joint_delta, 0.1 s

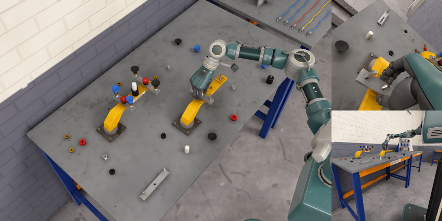R joints 90 62 -94 72 126 -72 -72, 570 -321 981, 1 0 -100, 26 97 1, 24, tips 15 24 125, 25 62 126, 7 63 126, -10 43 56, -22 42 51. Torso joints 694. Base. Camera 283 562 2155, 27 -51 -82, -89 -45 -2

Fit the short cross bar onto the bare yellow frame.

R499500499500498501500503t500499500i500503500m500503500r500500500l500500500 B500500500
